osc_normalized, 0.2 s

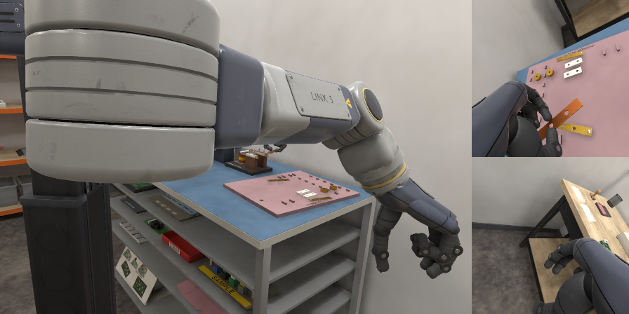R 492 -240 175, 1 0 -100, 100 0 1, 49, tips 15 14 125, 24 79 126, 6 78 125, -10 40 66, -21 40 60. L 379 606 128, -3 -3 -100, -86 51 1, 4, tips 17 -33 107, 18 -59 108, 6 -44 67, -10 -41 60, -22 -40 54. Base. Camera 251 -658 428, -2 97 -25, 100 3 4

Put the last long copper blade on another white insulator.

[0.001, 0.002, 0.000, 0.000, 0.000, 0.000, -0.02, 0.000, 0.000, 0.000, 0.000, 0.000, 0.000, 0.000, 0.000, 0.000, 0.000, 0.000, 0.000, 0.000, 0.000, 0.000, -0.108, 0.159, 0.053, -0.012, 0.010, 0.338, 1.00, 0.006, -0.018, -0.004, 0.006, 0.007, 0.000, 0.000, -0.001, -0.006, 0.005, -0.001, -0.007, 0.000, 0.000, -0.007, 0.000, 0.000, 0.000]
